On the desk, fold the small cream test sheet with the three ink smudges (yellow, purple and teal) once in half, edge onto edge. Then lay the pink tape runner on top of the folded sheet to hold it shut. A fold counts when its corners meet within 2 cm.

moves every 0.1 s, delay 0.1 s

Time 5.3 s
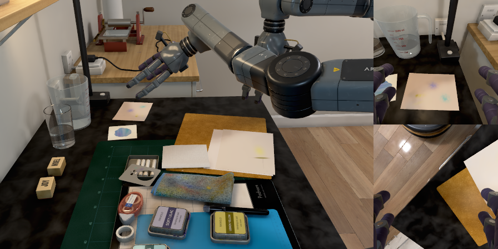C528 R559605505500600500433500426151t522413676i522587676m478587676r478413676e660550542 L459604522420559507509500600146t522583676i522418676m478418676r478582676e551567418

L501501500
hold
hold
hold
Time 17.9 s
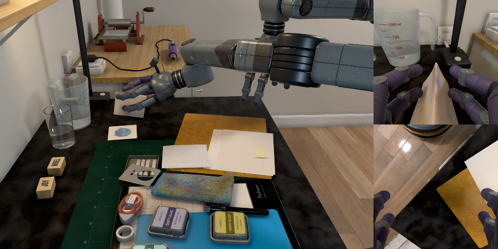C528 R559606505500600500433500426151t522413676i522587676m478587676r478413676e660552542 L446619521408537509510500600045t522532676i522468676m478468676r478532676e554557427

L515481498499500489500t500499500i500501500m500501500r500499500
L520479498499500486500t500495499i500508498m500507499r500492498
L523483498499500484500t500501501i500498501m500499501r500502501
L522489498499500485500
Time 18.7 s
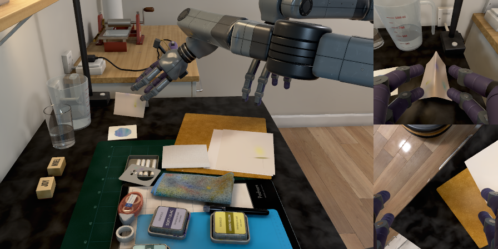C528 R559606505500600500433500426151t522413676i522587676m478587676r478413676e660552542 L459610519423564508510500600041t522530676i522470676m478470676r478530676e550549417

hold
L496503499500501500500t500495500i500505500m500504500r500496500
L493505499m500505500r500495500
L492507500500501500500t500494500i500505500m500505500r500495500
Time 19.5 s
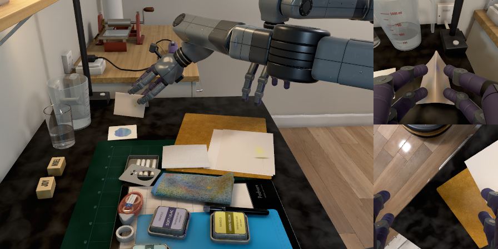C528 R559606505500600500433500426151t522413676i522587676m478587676r478413676e660552542 L456613519424564508511500599026t522522676i522477676m478477676r478523676e550551419

Lt500496499i500505499m500505499r500495499
Lt500489497i500515495m500515495r500485495
Lt500501502i500497503m500499502r500501502
Lt500497499i500505499m500507498r500494498
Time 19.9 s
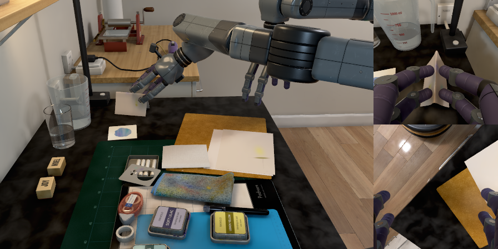C528 R559606505500600500433500426151t522413676i522587676m478587676r478413676e660552542 L456613519424564509511500599007t522514674i522488673m478485674r478515674e550551419

Lt500488495i500518492m500520491r500480491
Lt500499500i500502500m500502500r500497500
Lt500495499i500508497m500509497r500491497
L500498500t500501503i500497504m500492504r500507503
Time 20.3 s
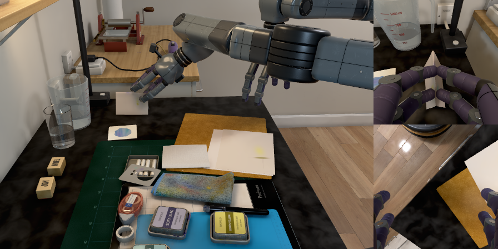C528 R559606505500600500433500426151t522413676i522587676m478587676r478413676e660552542 L456613519424564509511500599000t522510673i522493673m478491673r478510673e550551419

L500497500i500498503m500493503
L500496500t500499502i500499503
L500496500t500496500i500503501
L500495500t500495500i500505500
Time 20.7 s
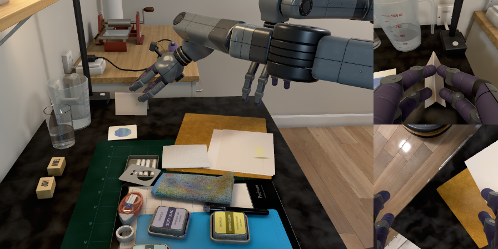C528 R559606505500600500433500426151t522413676i522587676m478587676r478413676e660552542 L456612519424564509511500599000t522510676i522491676m478485676r478516675e550550418

L500495500t500494499i500506499
L500495500t500494499i500506499
L500496500t500496498i500505497m500503499r500497499
Lt500495498i500507497m500505499r500495499
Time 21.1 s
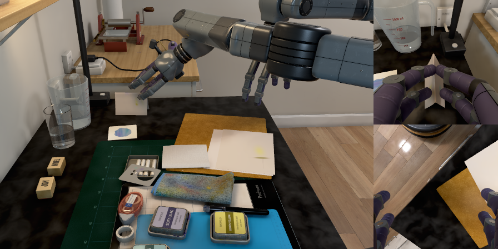C528 R559606505500600500433500426151t522413676i522587676m478587676r478413676e660552542 L456610519424564509511500599000t522507677i522492678m478484676r478517676e550550418

L500499500
hold
Lt500491496i500515494m500509497r500492497
Lt500479489i500531483m500524488r500477489
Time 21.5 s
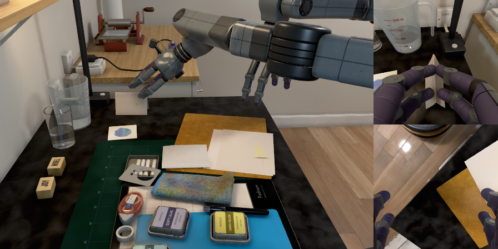C528 R559606505500600500433500426151t522413676i522587676m478587676r478413676e660552542 L456610519424564509511500599000t522507677i522492677m478489675r478512675e550549418

Lt500469481i500544470m500536477r500464478
Lt500468480i500545468m500536476r500464477
Li500544469
L500499499r500465478
L501498497504501500500m500535477
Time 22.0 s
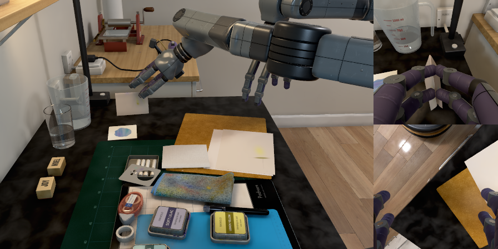C528 R559606505500600500433500426151t522413676i522587676m478587676r478413676e660552542 L456610519424564509511500599000t522506676i522494676m478492674r478509673e550549418

L502496495508502500500
L502496491512503500500
L504497490515504500500
L504499489516505500500
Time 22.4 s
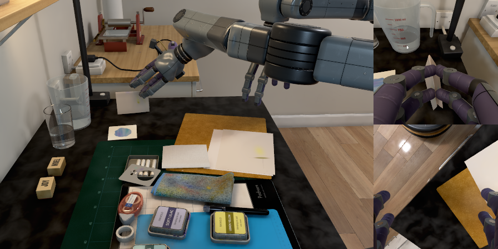C528 R559606505500600500433500426151t522413676i522587676m478587676r478413676e660552542 L457608518424562518514489598000t522506676i522494676m478492674r478509673e547548409

L503499489517505499500
L502501489517504499500
L502502489516504499500
L502504489516505498500
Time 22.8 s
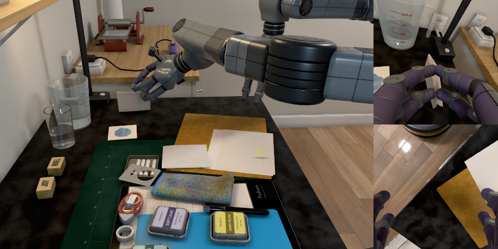C528 R559606505500600500433500426151t522413676i522587676m478587676r478413676e660552542 L459608513426555538520465591000t522506676i522494676m478492674r478509673e543550390

L501505489517505498500
L500506490517504498500
L500506491516504498500
L500508491516505498500
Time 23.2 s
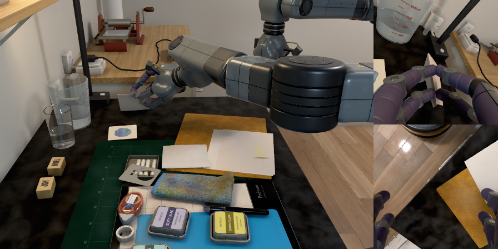C528 R559606505500600500433500426151t522413676i522587676m478587676r478413676e660552542 L459609510430547553524445580000t522506676i522494676m478492674r478509673e543555376

L500510492516505498500
L500509493514504498500
L500508495510503498500
L500505497506501499500t500479487i500533479m500525485r500475485
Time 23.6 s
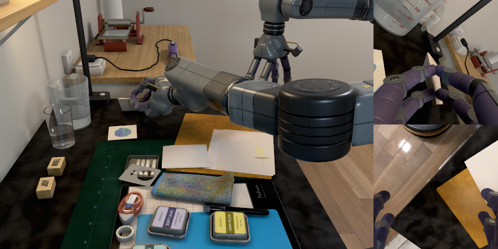C528 R559606505500600500433500426151t522413676i522587676m478587676r478413676e660552542 L460613506436533569526425561000t522506676i522494676m478492674r478509673e544562367

Lt500501496i500506493m500503497r500497497
Lt500518500i500483499m500484502r500515502
Lt500520501i500479501m500480503r500519503
Lt500516502m500479503r500520504
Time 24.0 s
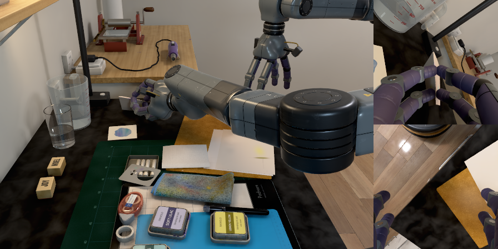C528 R559606505500600500433500426151t522413676i522587676m478587676r478413676e660552542 L460614506437530571526422556000t522511674i522493674m478490673r478511673e545564366

Li500490501m500490501r500509501
Lm500498500r500502500
hold
Lr500499500
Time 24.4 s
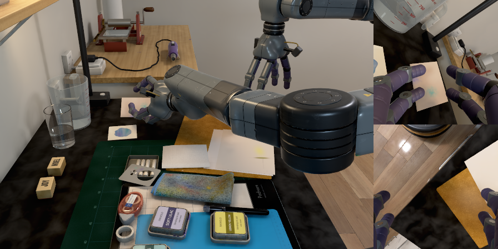C528 R559606505500600500433500426151t522413676i522587676m478587676r478413676e660552542 L459614506437530571526422557034t522527676i522473676m478472676r478528676e545564366

hold
Lr500499500
hold
L500499499t500503500i500497500m500498500r500502500
L501495494e500493496
L501489487t500503500i500497500m500497500r500503500
L501482478t500506500i500494500m500494500r500506500
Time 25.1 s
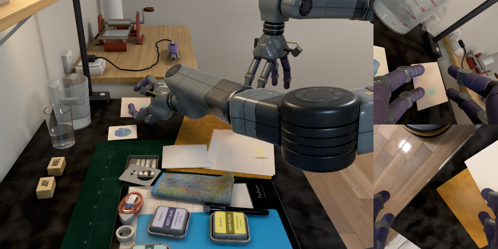C528 R559606505500600500433500426151t522413676i522587676m478587676r478413676e660552542 L460614505437530571526422557038t522529676i522471676m478471676r478529676e545563365

L502479472t500503500i500497500m500497500r500503500
L502481476496494501500t500509500i500491500m500491500r500509500
L504485484492487501500
L506487484489481501500t500505500
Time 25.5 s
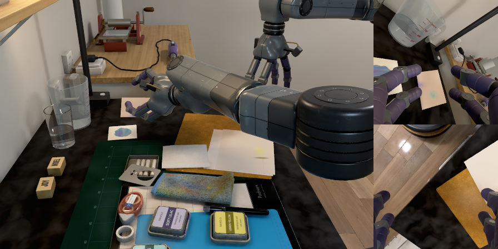C528 R559606505500600500433500426151t522413676i522587676m478587676r478413676e660552542 L460605493432532566523424561053t522537676i522464676m478464676r478536676e547559355

L506486477487477501500
L507486470486476500500e496489509
L507487465486475498500
L506490462486475496500
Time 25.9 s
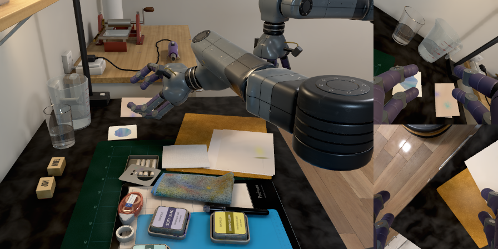C528 R559606505500600500433500426151t522413676i522587676m478587676r478413676e660552542 L462599480415542533500438579060t522539676i522461676m478460676r478539676e547556357

L506493459487475495500
L505494456487474494500
L505495454488474492500
L504497453489474491500
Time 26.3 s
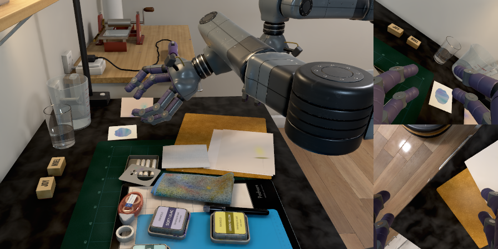C528 R559606505500600500433500426151t522413676i522587676m478587676r478413676e660552542 L465597460415552492465455582060t522539676i522460676m478460676r478539676e545553361

L504499452490475490500
L503500451491475489500
L502502450492474489500
L502504451493474488500e498495511
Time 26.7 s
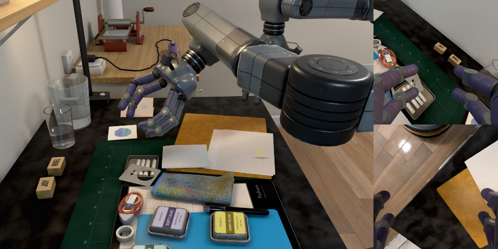C528 R559606505500600500433500426151t522413676i522587676m478587676r478413676e660552542 L467597437433560456431474568060t522539676i522460676m478460676r478539676e545551365

L501507451494475487500e499490509
L500508453496476488500e498492509
L500509458497478489500e499493508
L501509466498482490500e500488508
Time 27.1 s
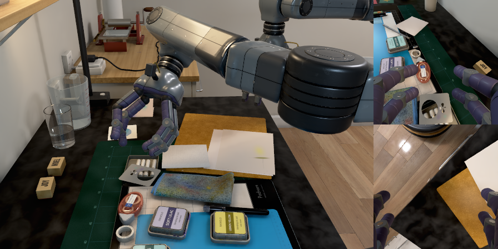C528 R559606505500600500433500426151t522413676i522587676m478587676r478413676e660552542 L468601415466565432408493539060t522539676i522460676m478460676r478539676e544549368

L501507475499486492500e500489508
L500503487500492496500e500494505
L500501496500497499500
hold
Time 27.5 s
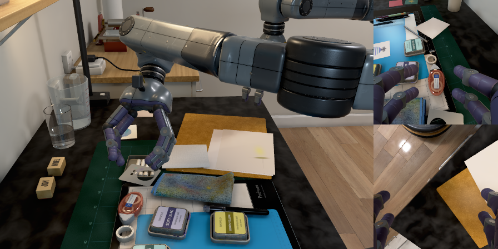C528 R559606505500600500433500426151t522413676i522587676m478587676r478413676e660552542 L469603406485567427403503523060t522539676i522460676m478460676r478539676e544545371

hold
L498505491
L495512482500499500500
L493521476500498500500
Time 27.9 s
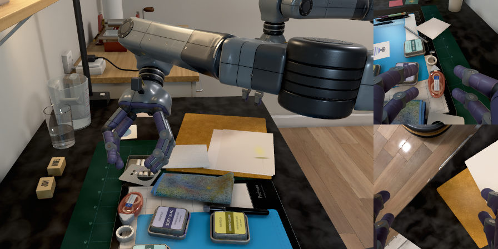C528 R559606505500600500433500426151t522413676i522587676m478587676r478413676e660552542 L468605403485567427402503522060t522539676i522460676m478460676r478539676e544545370

L493526476
L495527482500499500500
L497524490
L499518495
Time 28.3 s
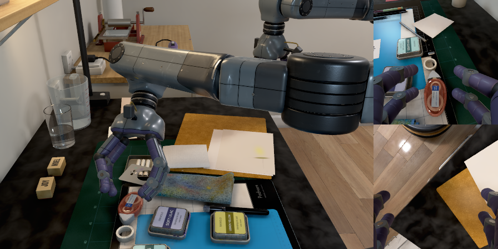C528 R559606505500600500433500426151t522413676i522587676m478587676r478413676e660552542 L466616394487567426402503520060t522539676i522460676m478460676r478539676e544549366

L500511499
L500507500
L500505501
L501503500
